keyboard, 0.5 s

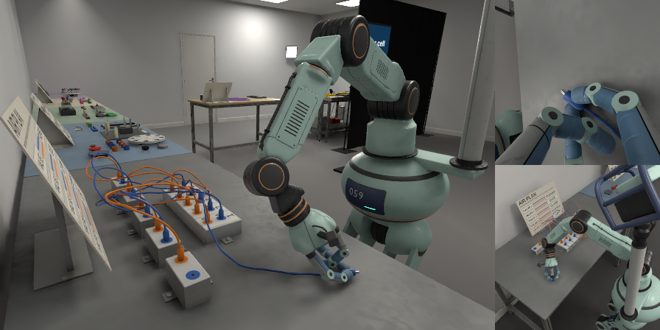R 199 378 502, 65 75 -12, -74 66 12, 18, tips 0 29 102, 10 -5 140, -12 -1 143. Base. Camera 390, 0 30 95, 100 -1 0

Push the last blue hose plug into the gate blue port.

> x1 index 0 2 1
